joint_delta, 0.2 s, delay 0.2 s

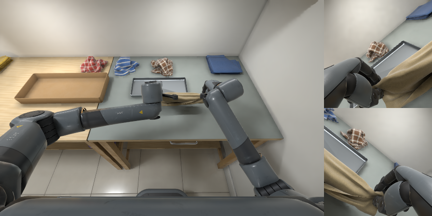R joints 8 23 -17 110 6 -68 27, 590 -228 83, 12 0 -99, 99 0 12, 0, tips 18 45 121, 25 59 125, 6 52 122, -14 43 57. L joints 48 38 -73 104 11 -73 84, 588 20 84, 14 0 -99, -99 0 -14, 0, tips 19 -45 121, 25 -62 125, 6 -58 124, -14 -43 57. Torso joints 664. Base. Head 0 54. Camera 123 0 629, 58 0 -81, 0 -100 0

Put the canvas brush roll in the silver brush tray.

R559462467427446537532500t504527485i498479491m500488493r500500500 L503538507464488573492500t503475486i498521492m500516492r500500500 B500500500
